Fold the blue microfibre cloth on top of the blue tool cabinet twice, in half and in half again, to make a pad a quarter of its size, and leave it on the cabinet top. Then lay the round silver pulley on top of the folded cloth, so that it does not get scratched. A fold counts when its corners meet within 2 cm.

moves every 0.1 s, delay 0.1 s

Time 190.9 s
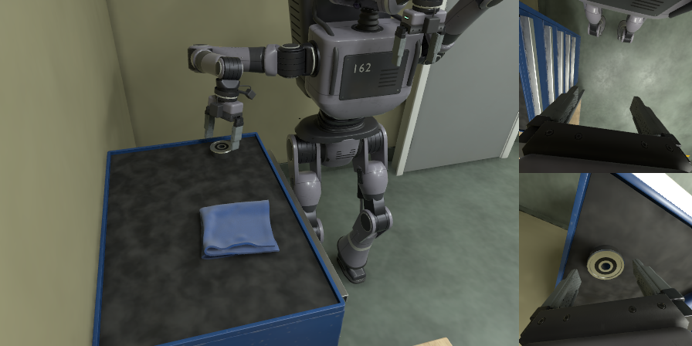C535 R471660508486598484577500436094e451621582 L602598514500600499597501525094e659561555

R500516499e501502501
R500509499
hold
hold
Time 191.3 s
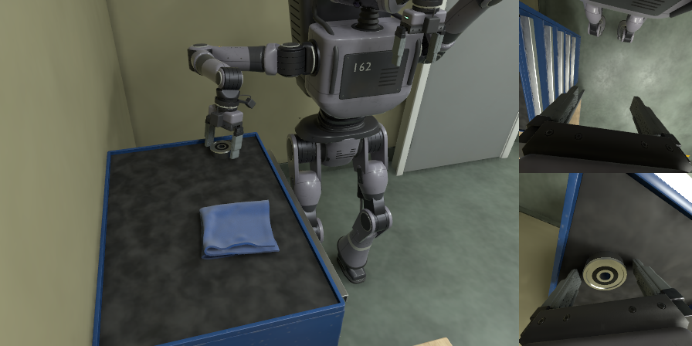C535 R471665508486598484577500436094e451621583 L602598514500600499597501525094e659560555

R500500500500500500462
hold
hold
hold
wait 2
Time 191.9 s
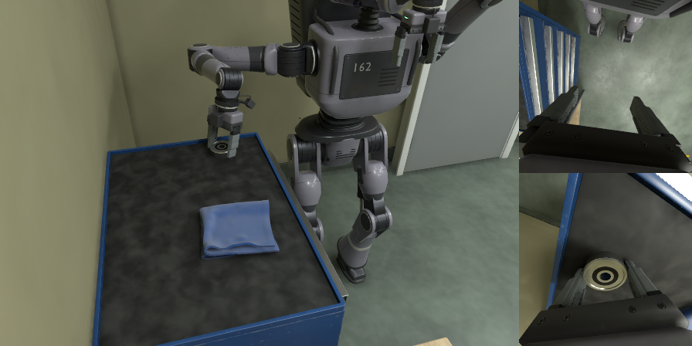C535 R471666508486598484577500436067e451621583 L602598514500600499597501525094e659560555

hold
hold
R500484500
R501469496
R504467482
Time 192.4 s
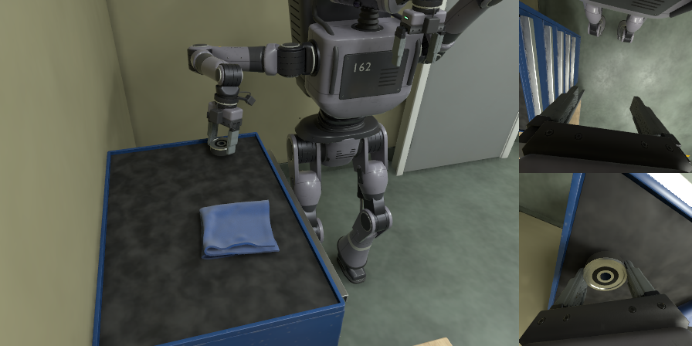C535 R471661508487598484577500436066e451621582 L602598514500600499597501525094e659560555

R506474467
R508486457e499496450
R510495453
R510498452
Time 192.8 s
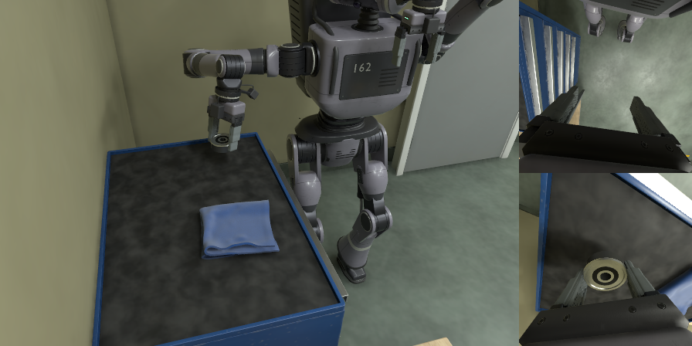C535 R474652492487598485577500436066e450619565 L602598514500600499597500525094e659561555

R510500451
R510500451
R509500450
R509500451
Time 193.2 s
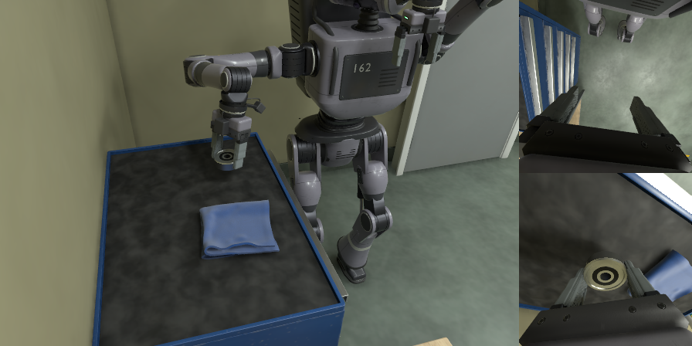C535 R478652471487598485577500436066e454617544 L602598514500600499597501525094e659561555

R510499451
R510499451
R509499451499500500500e529495461
R509499451e533493462
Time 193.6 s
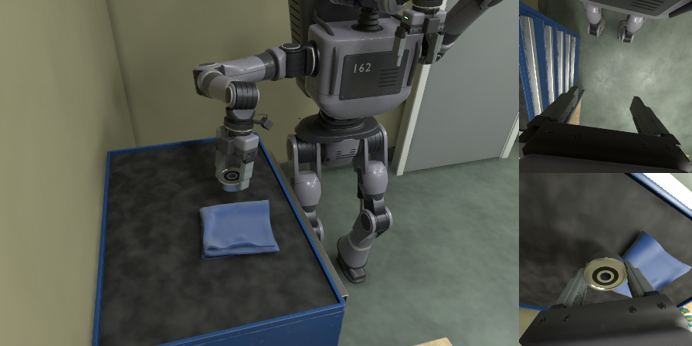C535 R482652449487598485577500436066e464616525 L602598514500600499597501525094e659561555

R509499452e537492464
R508502458
R506504465
R503509474
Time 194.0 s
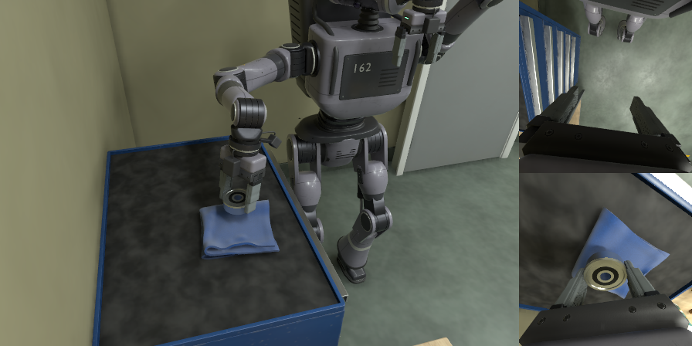C535 R486652430487598485576500435066e480613509 L602598514500600499597501525094e659561555

R502514483
R500515491
R499512496
R499510498
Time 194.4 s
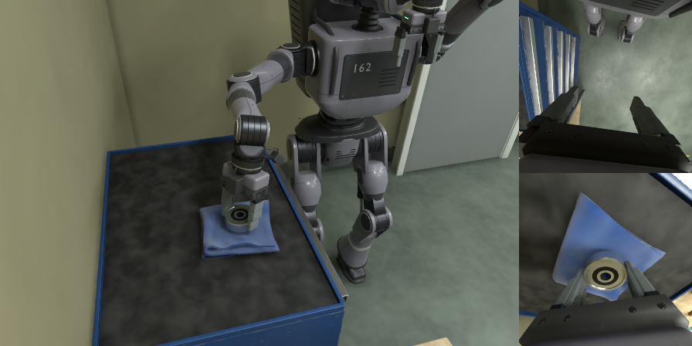C535 R487658423487598484576500436066e490614503 L602598514500600499597501525094e659561555

R500509499500500500516
hold
hold
R500501500
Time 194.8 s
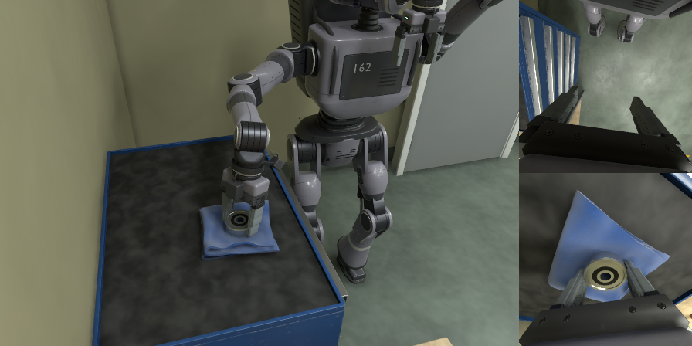C535 R487661423487598484576500436066e490615503 L602598514500600499597501525094e659561555

hold
hold
hold
hold
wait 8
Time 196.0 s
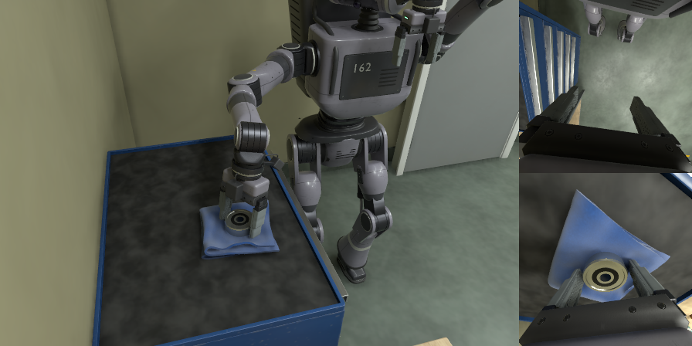C535 R487661423487598484576500436082e490616503 L602598514500600499597501525094e659561555

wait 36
R500487500
R500473501500500500503
R501463505498500499500
R503461511497500498509
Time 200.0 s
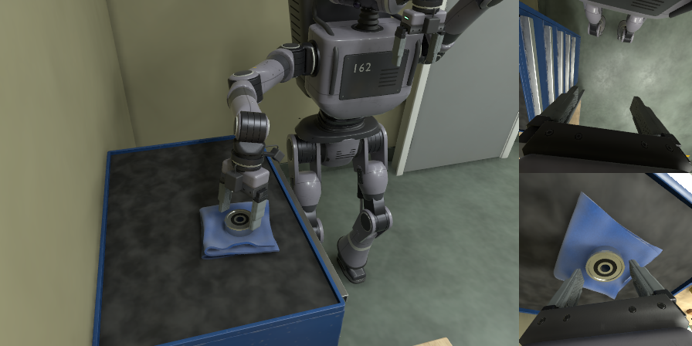C535 R487654423487598484576499436082e491613503 L602598514500600499597501525094e659561555

R505467522497500498500
R507475531497499498512
R508481536497499497500
R509486537497500497500
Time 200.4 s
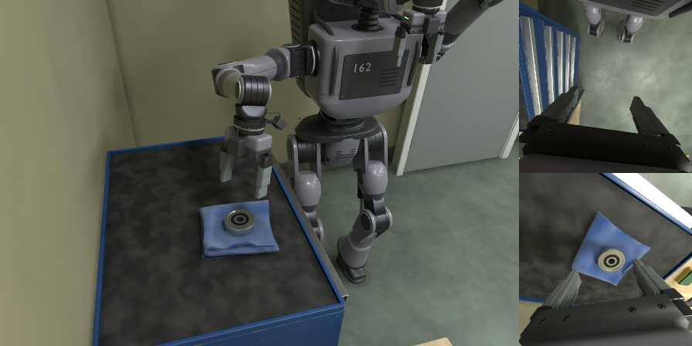C535 R490640434490597478577494437094e480609510 L602598514500600499597501525094e659561555

R508489532498500498500
R507492526499500498500
R504496515
R501499504500500499500
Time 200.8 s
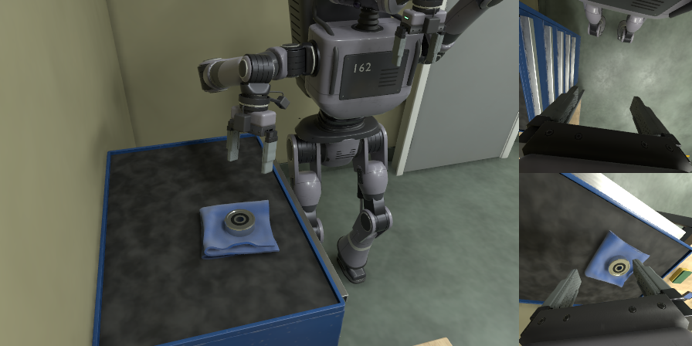C535 R493635447493596475577489437094e469611520 L602598514500600499597501525094e659561555

hold
hold
hold
hold
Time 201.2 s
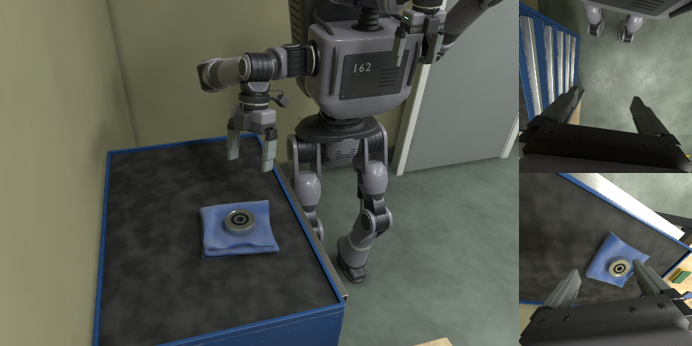C535 R493635447493596475577489437094e468611521 L602598514500600499597501525094e659561555

hold
hold
hold
hold
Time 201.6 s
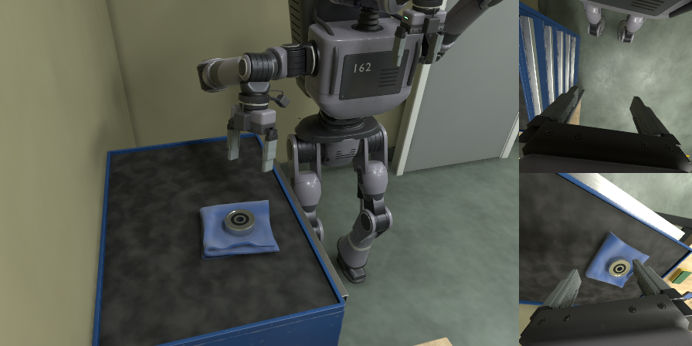C535 R493635447493597475577489437094e468611520 L602598514500600499597501525094e659561555

hold
hold
hold
hold
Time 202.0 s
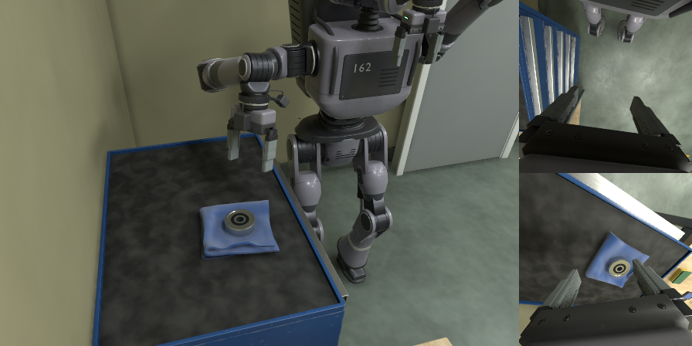C535 R493635447493597475577489437094e468611520 L602598514500600499597501525094e659561555

done
